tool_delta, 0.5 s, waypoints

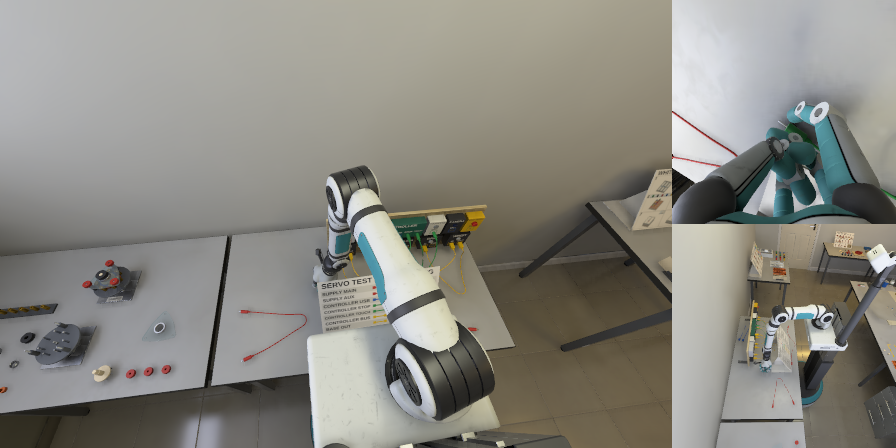R -75 1057 460, -34 94 -2, 81 28 -52, 26, tips 0 33 85, 19 -7 146, -6 -10 125, -11 14 147, 19 6 101. Base. Camera 1875, 0 80 60, 100 0 0

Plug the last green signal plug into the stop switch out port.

R503517448512498513507t500495515i500499500m491491482r499503499l502501490 B500500500
